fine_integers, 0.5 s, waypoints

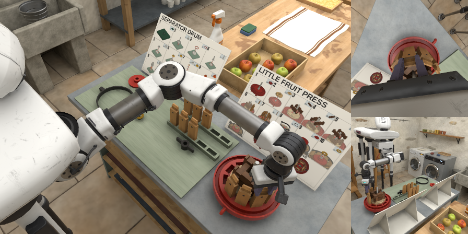R 619 -425 166, 0 0 -100, -79 61 0, 29. Base. Camera 157 -489 931, 48 45 -75, 70 -71 2
61860,-42521,16608,-13856,28183,33,2906,0,0,0

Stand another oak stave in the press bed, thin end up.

61856,-42520,15535,-13862,28183,23,6,-12,-7,1
